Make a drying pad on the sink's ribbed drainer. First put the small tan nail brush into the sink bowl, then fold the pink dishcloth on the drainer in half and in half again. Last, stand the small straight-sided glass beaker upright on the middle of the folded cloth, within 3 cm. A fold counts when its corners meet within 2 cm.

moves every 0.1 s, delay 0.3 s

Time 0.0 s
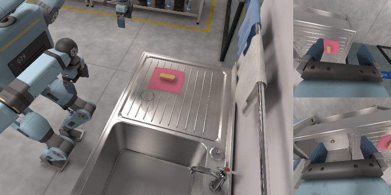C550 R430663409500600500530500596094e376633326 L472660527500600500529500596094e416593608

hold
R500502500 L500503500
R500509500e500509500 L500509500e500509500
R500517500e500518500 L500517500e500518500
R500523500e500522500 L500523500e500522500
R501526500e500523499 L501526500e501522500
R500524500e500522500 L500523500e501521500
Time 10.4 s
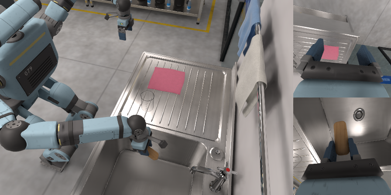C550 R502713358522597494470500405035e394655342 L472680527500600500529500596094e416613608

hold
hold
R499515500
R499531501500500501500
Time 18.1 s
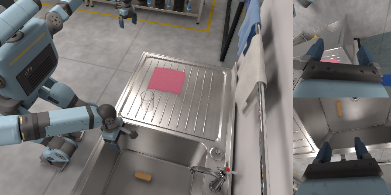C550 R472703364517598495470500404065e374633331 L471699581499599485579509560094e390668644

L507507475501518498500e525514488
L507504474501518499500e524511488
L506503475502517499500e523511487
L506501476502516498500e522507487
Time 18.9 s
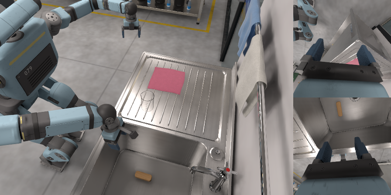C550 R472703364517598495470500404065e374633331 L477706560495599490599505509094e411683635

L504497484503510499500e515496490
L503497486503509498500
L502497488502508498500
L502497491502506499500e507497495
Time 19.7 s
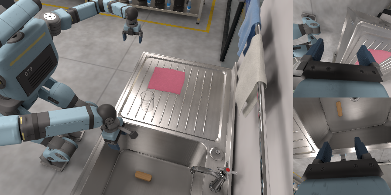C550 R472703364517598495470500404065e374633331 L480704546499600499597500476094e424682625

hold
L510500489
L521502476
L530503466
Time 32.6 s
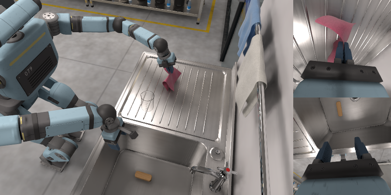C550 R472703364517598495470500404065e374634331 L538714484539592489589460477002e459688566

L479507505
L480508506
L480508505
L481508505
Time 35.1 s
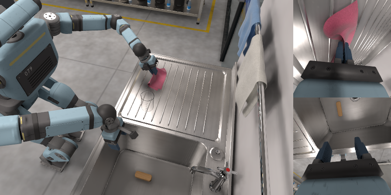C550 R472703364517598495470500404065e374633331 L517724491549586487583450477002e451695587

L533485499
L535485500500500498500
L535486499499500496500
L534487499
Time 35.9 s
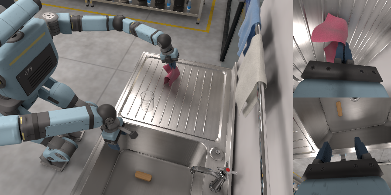C550 R472703364517598495470500404065e374633331 L545711490537592489589462476002e459685567

hold
hold
hold
L500500500
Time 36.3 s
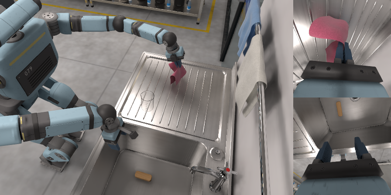C550 R472703364517598495470500404065e374633331 L551708490539592490588460476002e460683562

hold
hold
hold
hold
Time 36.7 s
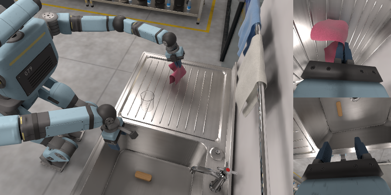C550 R472703364517598495470500404065e374633331 L550708490539591490588459476002e460683562

hold
hold
hold
hold
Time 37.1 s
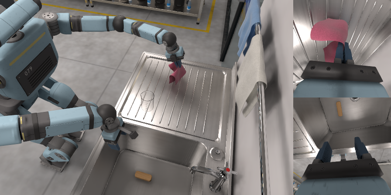C550 R472703364517598495470500404065e374633331 L550708490539591490588459476002e460683562

hold
hold
hold
hold
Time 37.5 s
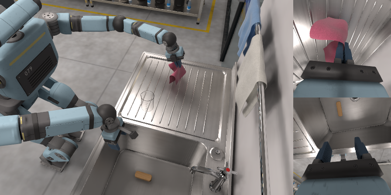C550 R472703364517598495470500404065e374633331 L550708490539591490588459476002e460683562

hold
L494505497
L487511494
L484512494
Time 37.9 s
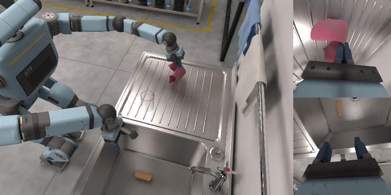C550 R472703364517598495470500404065e374633331 L550708490539591490588459476002e460683562

L483510494
L481508493500501501500
L479506494e498502509
L479505495500500501500
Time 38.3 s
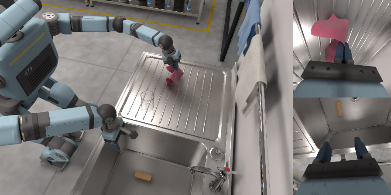C550 R472703364517598495470500404065e374633331 L545713488539591490588459476002e460686565

L479505495
L479507495500500501500
L480507496
L480507498
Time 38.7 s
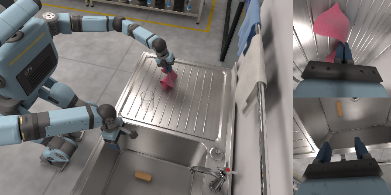C550 R472703364517598495470500404065e374633331 L536715485539592490588460476002e459688569

L479507498
L480507498
L482506498
L489504499
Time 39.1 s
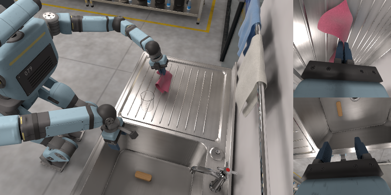C550 R472703364517598495470500404065e374633331 L528718484538592490589460476002e457690573

hold
hold
hold
hold
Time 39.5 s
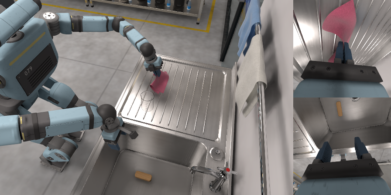C550 R472703364517598495470500404065e374633331 L520720483538592490589461476002e456692576

hold
L491503499
L483506498500500499500
L480508498499500498500e497503508
L481509498499500497500e497503508
L482510497499500496500e496505508
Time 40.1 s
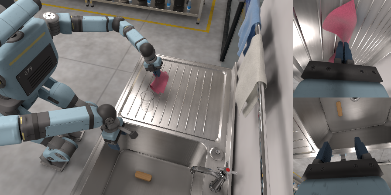C550 R472703364517598495470500404065e374633331 L519721483538592490589461476002e456692576

L483510497498500494500
L486509498497500490500
L490508499497500487500
L492507500496500484500
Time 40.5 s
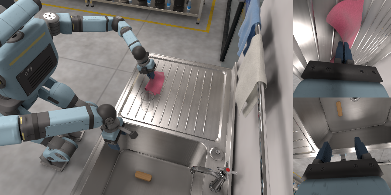C550 R472703364517598495470500404065e374633331 L510725482542590489587456476002e454694580

L493506500495500484500
L495503500497500490500
hold
hold
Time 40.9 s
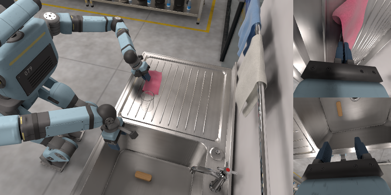C550 R472703364517598495470500404065e374633331 L505729481559579484576439479002e451698585

hold
hold
L502500508
L503500516
L503500519
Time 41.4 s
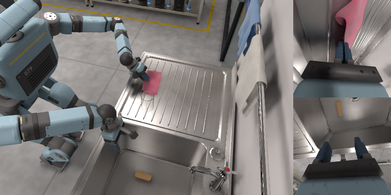C550 R472703364517598495470500404065e374633331 L504729481566573482571432481002e450700587

L504500519
L504501518
L503501517500500500520
L502500510
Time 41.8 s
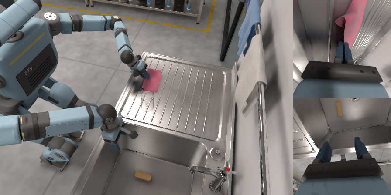C550 R472703364517598495470500404065e374633331 L504729486566573482571432481002e448699592

L501500503
L500500500
L497501501
L489497503
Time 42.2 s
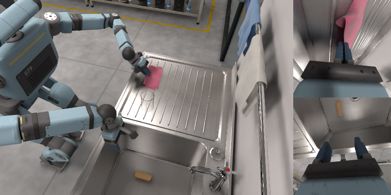C550 R472703364517598495470500404065e374633331 L506729494566573482571432481006e445699597

L481493505500499501506
L481486506498493503500
L485482505496486507509e504492497
L491479503494480510500
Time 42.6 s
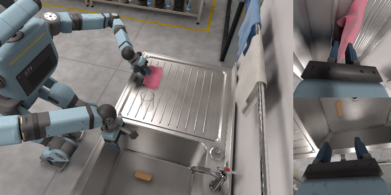C550 R472703364517598495470500404065e374633331 L504729494566573482571432481022e444698598

L496478502493476512508
L499478501493474513500
L501479500494474513509
L502479500494475512500
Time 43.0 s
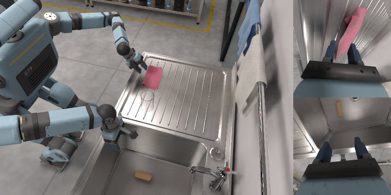C550 R472703364517598495470500404065e374634331 L497721497561578490579438499037e445696598

L504481499493475512509
L507482498493474512500e510492482
L509483497493475512509e510480486
L511485496493475512500e510471487
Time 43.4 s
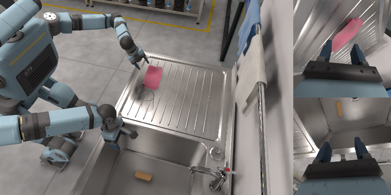C550 R472703364517598495470500404065e374633331 L497712497546589503582456537054e450694590

L513485495493475512508e509467488
L515486495493475512500e507470489
L515486495493475512508e506479487
L515487494493476512500e506484485
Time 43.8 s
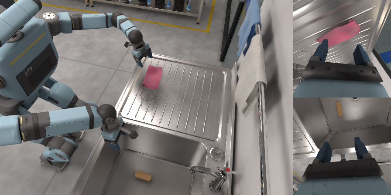C550 R472703364517598495470500404065e374633331 L501704496526596507566477571072e454687582

L514489494494479510500e505484487
L508493496497488506500e503489493
hold
hold
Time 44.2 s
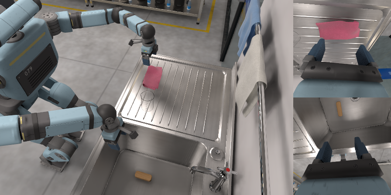C550 R472703364517598495470500404065e374634331 L508698493505600503536496593088e457676577

hold
L504506505500515500496
L507512510500530500492
L509515513500535500500
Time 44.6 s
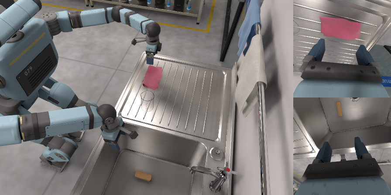C550 R472703364517598495470500404065e374634331 L510696492500600500526500597088e458673575

L509515513500535500496
L508514512500534500500e497503508
L508514512500535500496e497502508
L509514512500535500500e498503506
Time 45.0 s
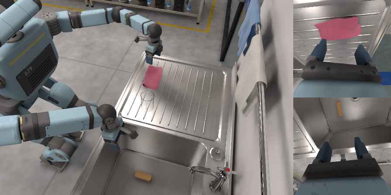C550 R472703364517598495470500404065e374634331 L513701496500600500559500581080e457675577

L509515512500534500495e497504507
L508514512500534499500
L508514512500535499496
L508514511500535500500
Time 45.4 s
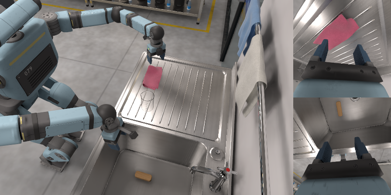C550 R472703364517598495470500404065e374634331 L516707501500600500592500539072e456677580

L509514512500535500496
L509514512500535500500
L508514512500534500496e498500505
L507514510500534500500
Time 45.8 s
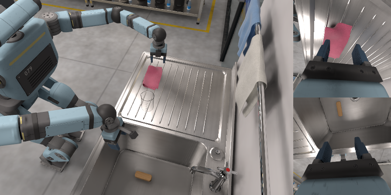C550 R472703364517598495470500404065e374633331 L520714507500600500599500486063e455679582

L506516508500533500500
L504525506500521500500
L504531505500508500500
L502527503
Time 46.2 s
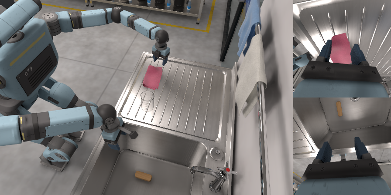C550 R472703364517598495470500404065e374634331 L524720512500600500578500437055e455680584

L500516500500500499460
L499507500500500499460
L500504500500500500460
L501504501501499501490
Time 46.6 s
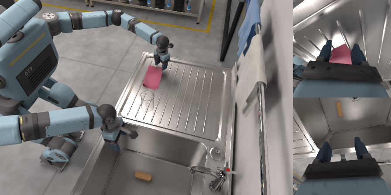C550 R472703364517598495470500404065e374634331 L525732514499600500564500423055e454686584

L500504501501499501493
L500504501501500500492
L500504500501500500490
L500504500501500500495
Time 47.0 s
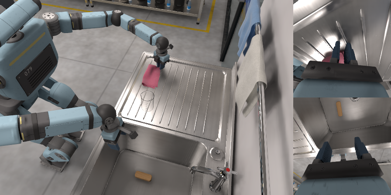C550 R472703364517598495470500404065e374634331 L525732514500600499564500423015e454686584

hold
L500504500500500500493
L500504500500500500494
L500504501501500500495
